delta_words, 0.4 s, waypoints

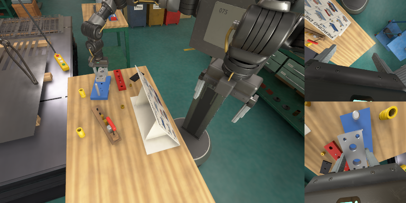R -292 655 788, 0 100 0, -100 0 -7, 56. L 199 317 271, 0 100 0, 75 0 -67, 110. Base. Camera 1635, 5 76 65, 100 -6 0

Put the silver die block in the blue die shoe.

R left 21 down 23 near 3 tipaway 0 close 10 L right 1 near 1 tipaway 0 B500500500
